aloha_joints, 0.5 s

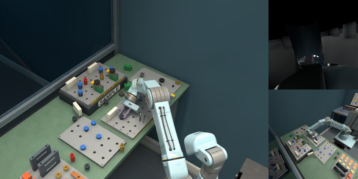R joints 40 56 1 70 0 121 -3, 555 -242 896, 0 87 -50, -100 0 -1, 24. Torso joints 450. Base. Camera -138 662 2070, 42 -63 -66, -81 -59 4
[0.703, 0.985, 0.022, 1.225, 0.003, 2.118, -0.050, 0.33, 0.450, 0.000, 0.000, 0.000]

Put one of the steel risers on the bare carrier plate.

[0.704, 0.979, 0.024, 1.225, -0.001, 2.124, -0.048, 0.54, 0.449, 0.000, 0.000, 0.000]
